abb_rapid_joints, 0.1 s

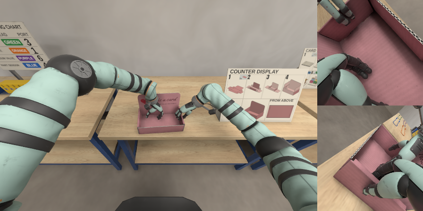R joints 53 40 -32 85 117 -98 -22, 520 -140 905, 0 0 -100, 0 100 0, 4, tips 12 44 103, 18 60 105, 4 62 104. L joints 115 21 -131 67 -43 49 128, 540 33 891, -11 41 -90, -22 88 43, 61, tips 12 -3 104, 17 -78 105, 3 -76 105. Torso joints 245. Base. Head 0 37. Camera 144 -1 1374, 71 0 -70, 0 -100 0
T_ROB_R: MoveAbsJ [53.3,40.4,-31.8,84.6,116.6,-98.4,-21.9], vmax, fine, tool0;
T_ROB_R: g_MoveTo 3.8;
T_ROB_R: Set_thumb [12.4,44.5,103.1];
T_ROB_R: Set_index [17.5,60.0,104.9];
T_ROB_R: Set_middle [3.5,61.8,104.2];
T_ROB_L: MoveAbsJ [115.2,20.7,-131.3,67.1,-43.1,48.9,127.5], vmax, fine, tool0;
T_ROB_L: g_MoveTo 61.1;
T_ROB_L: Set_thumb [12.5,-3.4,104.3];
T_ROB_L: Set_index [16.8,-78.4,104.9];
T_ROB_L: Set_middle [3.4,-75.8,104.8];
Set_torso [245.0];
Set_base [0.0,0.0,0.0];
Set_head [0.1,37.2];

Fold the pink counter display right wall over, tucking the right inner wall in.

T_ROB_R: MoveAbsJ [52.6,39.9,-31.8,84.0,115.7,-97.9,-22.9], vmax, fine, tool0;
T_ROB_R: g_MoveTo 0.5;
T_ROB_R: Set_thumb [15.4,58.5,96.1];
T_ROB_R: Set_index [17.5,52.0,102.9];
T_ROB_R: Set_middle [3.5,59.8,104.1];
T_ROB_L: MoveAbsJ [116.9,22.6,-129.9,70.4,-46.6,49.2,133.7], vmax, fine, tool0;
T_ROB_L: g_MoveTo 66.1;
T_ROB_L: Set_thumb [12.4,-3.6,104.5];
T_ROB_L: Set_index [15.6,-87.3,103.5];
T_ROB_L: Set_middle [3.4,-75.9,104.7];
Set_torso [246.3];
Set_base [-0.1,-0.1,0.0];
